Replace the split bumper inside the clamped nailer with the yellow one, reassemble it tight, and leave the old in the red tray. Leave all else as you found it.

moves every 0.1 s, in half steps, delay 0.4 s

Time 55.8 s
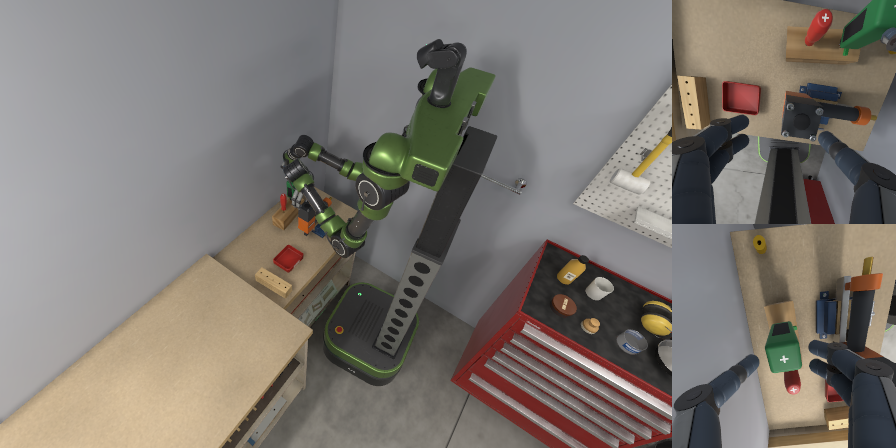C549 R472806586502600498582498442052t500465645i512534646m488534647e567767553 L489796539497600500554501584076t500547646i512454647m488454647e534771464

R513486520502512502500i500502501 L502504498
hold
Rm500501500
R502498500
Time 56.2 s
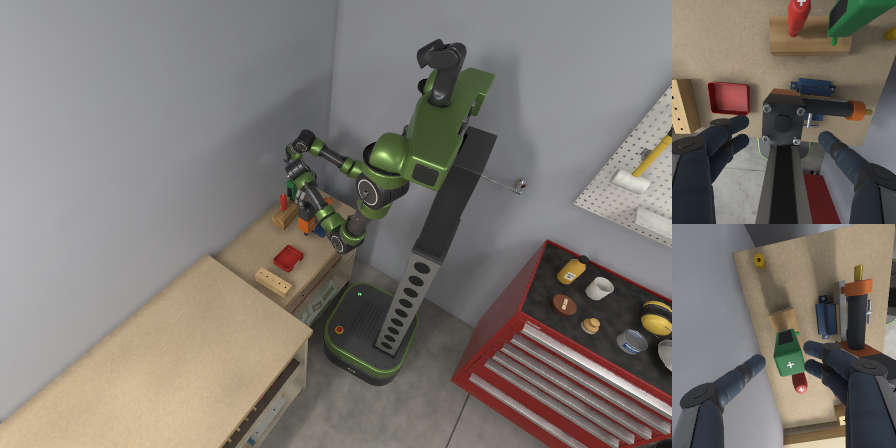C549 R474801592501600499574499433040t500472644i512529646m488529646e567767554 L492801544500600499557500582076t500547646i512454647m488454647e534771465

hold
hold
L503516495
L503532493
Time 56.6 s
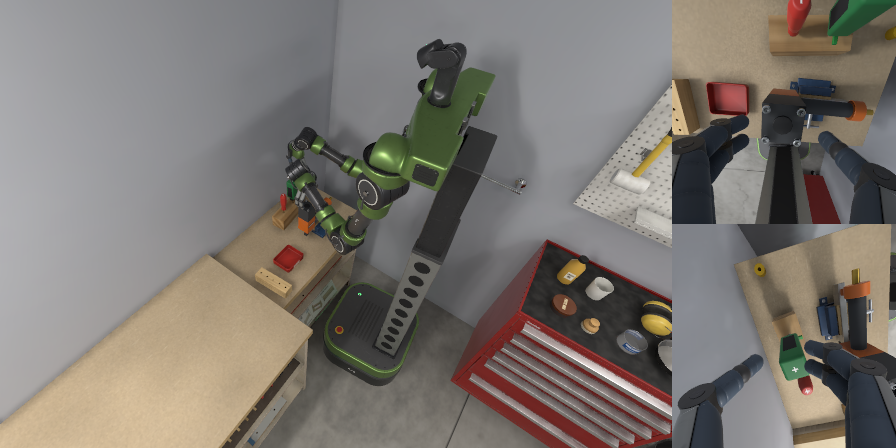C549 R476800594500600500571500429045t500468645i512530647m488530646e567767554 L492802544500600500557500582076t500547646i512454647m488454647e534771465

L505552493
L503560495t500496500i500504500m500504500
L503560495
L502552498t500496500i500505500m500505500
L502538498t500495500i500505500m500505500
L502526498t500495500i500505500m500505500
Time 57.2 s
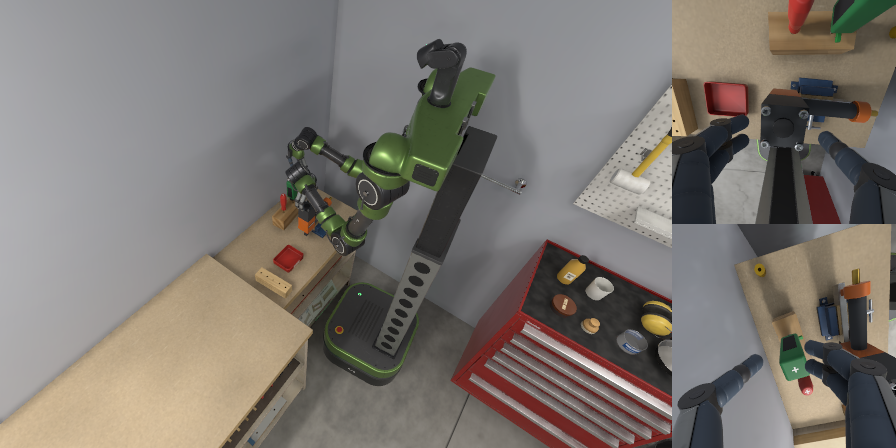C549 R476800594500600500571500429045t500468645i512530647m488530646e567767554 L492806543500600500557500582076t500547646i512454647m488454647e535771464

L502516498t500495500i500505500m500505500
L502510498t500495500i500505500m500505500
Lt500495500i500505500m500505500
Lt500499500i500505500m500505500
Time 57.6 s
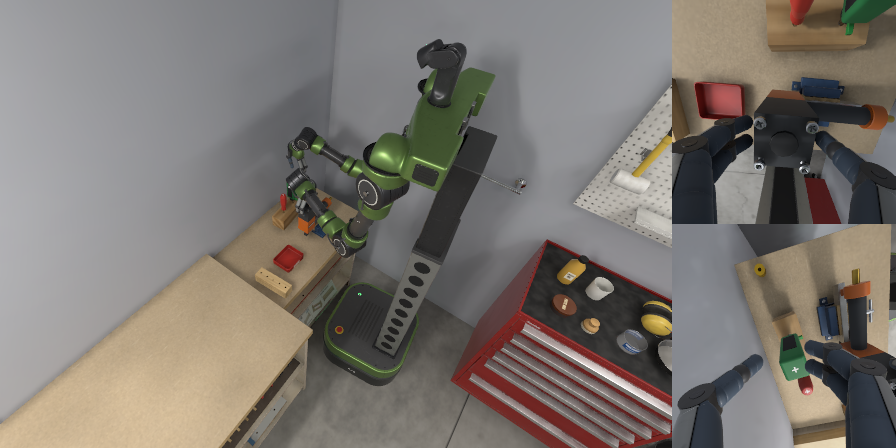C549 R476800594500600500571500429045t500468645i512530647m488530646e567767554 L492815543500600500557500582066t500542646i512459647m488459647e536772462

Lt500499500i500501500m500501500
Lt500492498i500506499m500506499
L502500500t500484497i500510498m500510498
Lt500480495i500514497m500514497
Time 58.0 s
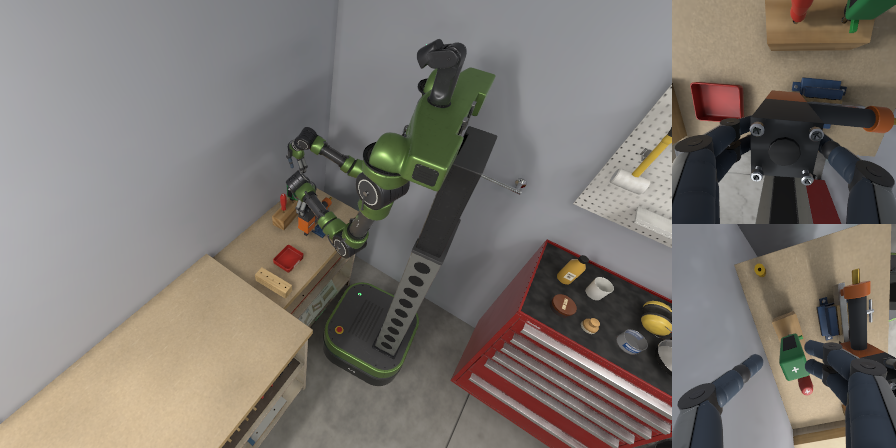C549 R476800594500600500571500429045t500468645i512530647m488530646e567767554 L492817543500600500557500582055t500537646i512465647m488465647e536772462

Lt500482496
Lt500481496i500515497m500515497
Lt500482496
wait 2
L500492500
L500486498
L500472500
L502458498
L502440500
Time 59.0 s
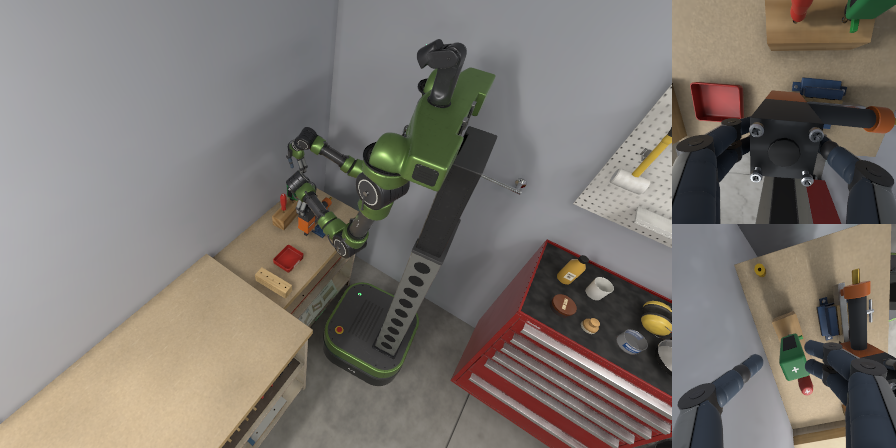C549 R476800594500600500571500429045t500468645i512530647m488530646e567767554 L492817543500600500557500582052t500535645i512466647m488466647e536772462

L502424500
L502412500
L505406493
L516418471
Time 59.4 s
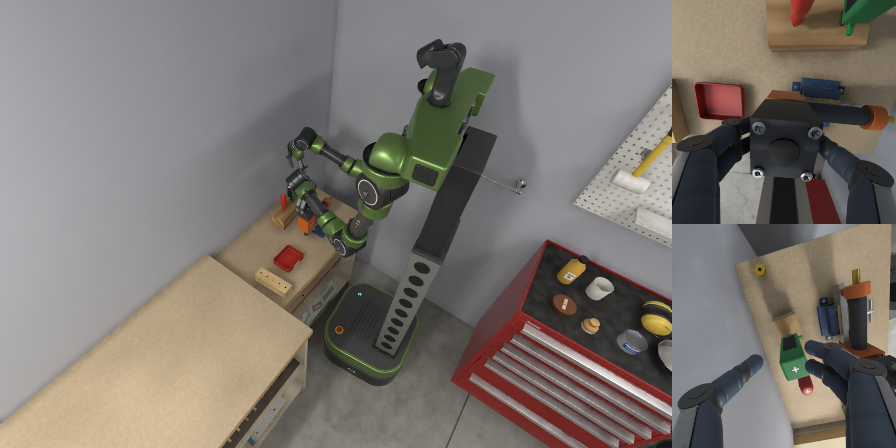C549 R476800594500600500571500429045t500468645i512530647m488530646e567767554 L492813543500600500557500582052t500535645i512466647m488466647e536772462

L530436445
L545470416
L556500396
L559530387
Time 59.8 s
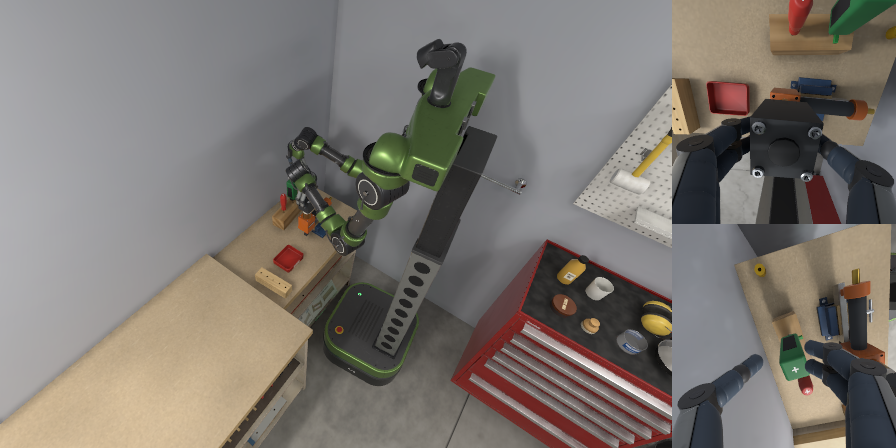C549 R476800594500600500571500429045t500468645i512530647m488530646e567767554 L492800543500600500557500582052t500535645i512466647m488466647e535771464

L559552389500502500500
L550576407
L541598427
L527616451
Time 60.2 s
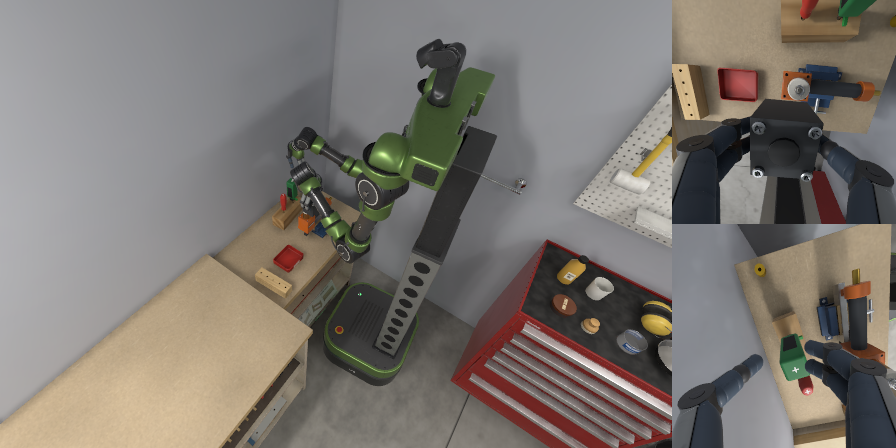C549 R476800594500600500571500429045t500468645i512530647m488530646e567767554 L499796530500600500557500582052t500535645i512466647m488466647e540773457

L516628471
L508634487
L505636493
L504634497
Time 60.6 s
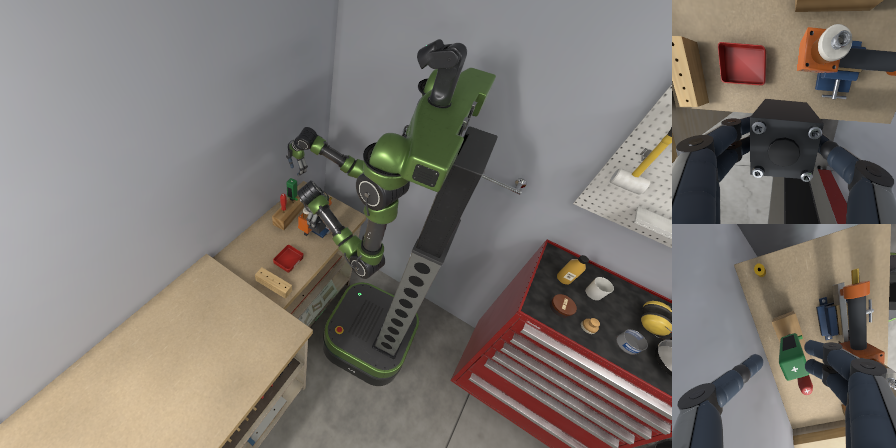C549 R476800594500600500571500429045t500468645i512530647m488530646e567767554 L506806517500600500558500582052t500535645i512466647m488466647e553774443

L504630497
L504614497
L502594498
L502566500
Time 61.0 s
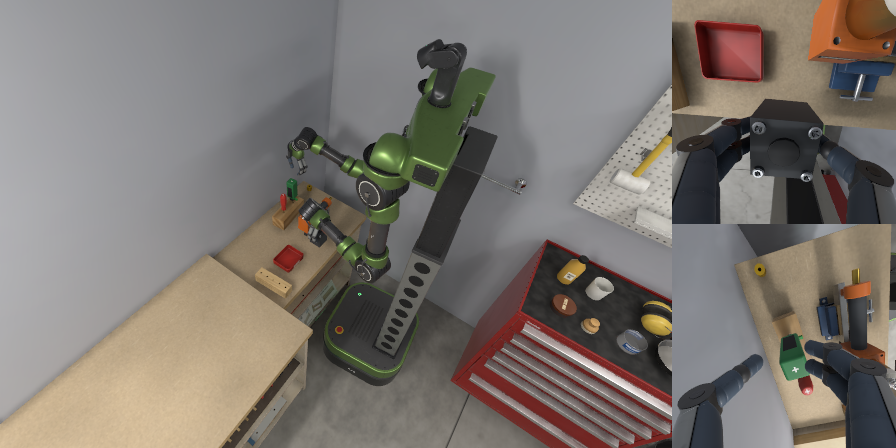C549 R476800594500600500571500429045t500468645i512530647m488530646e567767554 L507830514500600500558500582052t500535645i512466647m488466647e557774438

L502542500
L502522500
hold
L502502498
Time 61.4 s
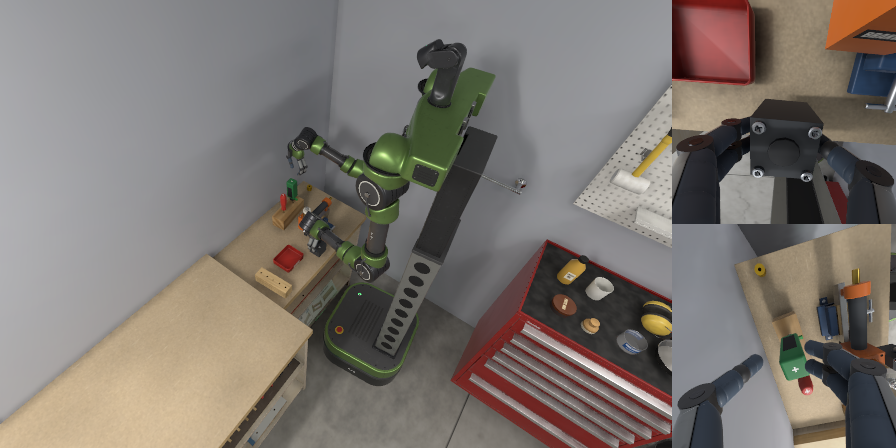C549 R476800594500600500571500429045t500468645i512530647m488530646e567767554 L508848514500600500558500581052t500535645i512466647m488466647e557774439

hold
hold
L502498500
hold
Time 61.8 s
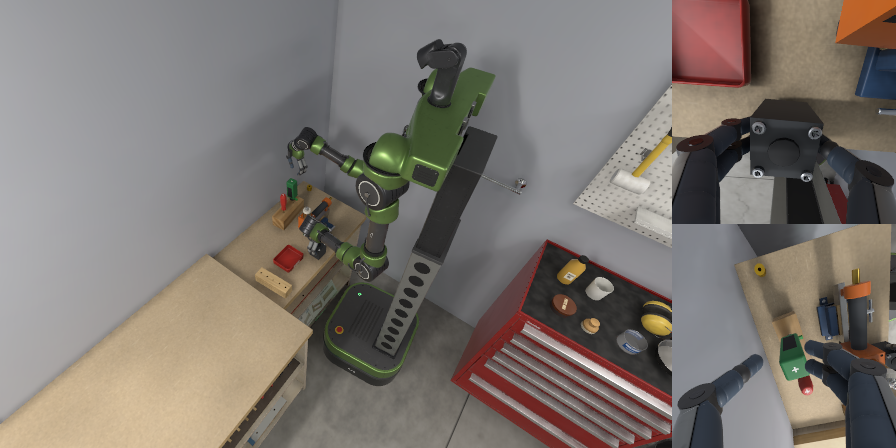C549 R476800594500600500571500429045t500468645i512530647m488530646e567767554 L508852514500600500558500582052t500535645i512466647m488466647e556774439

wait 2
L502504500
L502510500
L502514500
L502514500
L500512500
L500510498t500486498i500511498m500511498
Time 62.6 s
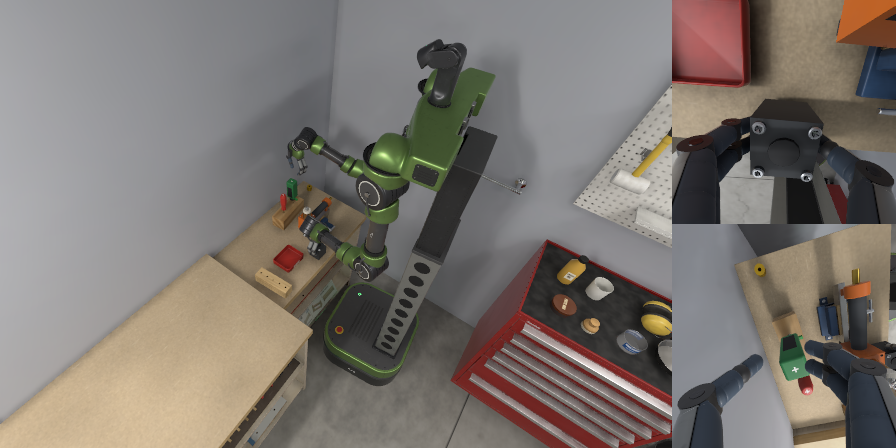C549 R476800594500600500571500429045t500468645i512530647m488530646e567767554 L508853514500600500558500582052t500535645i512466647m488466647e556774439

Lt500495499i500504499m500504499
Lt500501500i500499500m500499500
Lt500502500i500498500m500498500
Lt500503500i500497500m500497500
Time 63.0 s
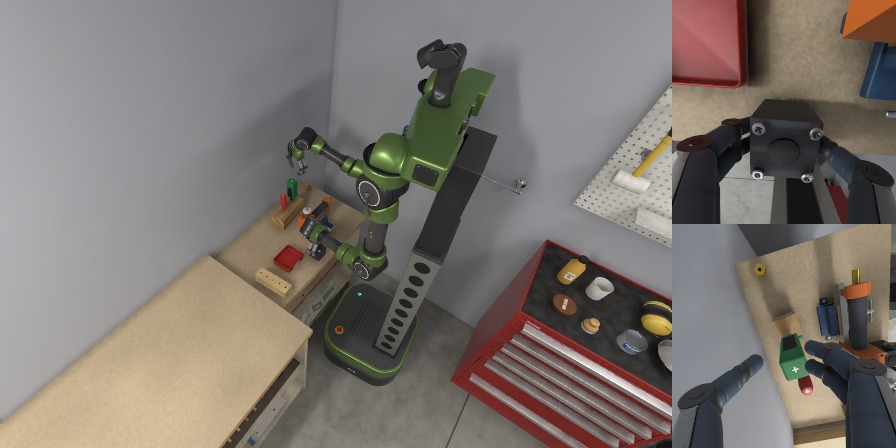C549 R476800594500600500571500429045t500468645i512530647m488530646e567767554 L508855514500600500558500582052t500535645i512466647m488466647e555774440

L502500500t500504500i500496500m500496500
Lt500504500i500496500m500496500
hold
L502498500t500501500i500498500m500498500
hold
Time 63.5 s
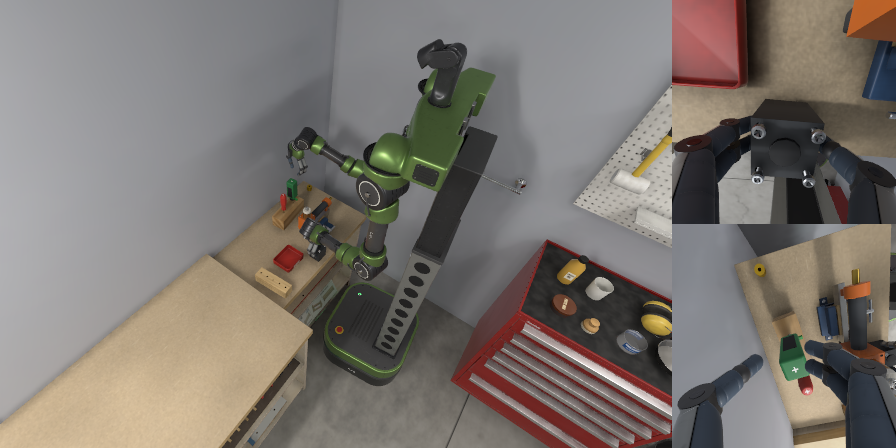C549 R476800594500600500571500429045t500468645i512530647m488530646e567767554 L508856514500600500558500582057t500538645i512464647m488464647e555774440

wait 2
L502492500
L502482500
L502464498
L502446498
L502430498
